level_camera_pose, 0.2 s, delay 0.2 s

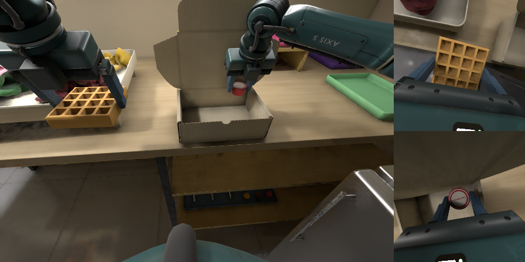R 125 247 470, -3 91 40, 100 0 8, 46. L -199 176 277, -2 95 31, 100 0 7, 105. Base. Head -4 42. Camera 340, 0 67 74, 100 0 0
R531562368497591540600500508046 L450544319498595531600500507105 B500500500 E500500

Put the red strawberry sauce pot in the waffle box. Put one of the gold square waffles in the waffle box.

R531574369497591541600500508043 L450544319498595531600500507099
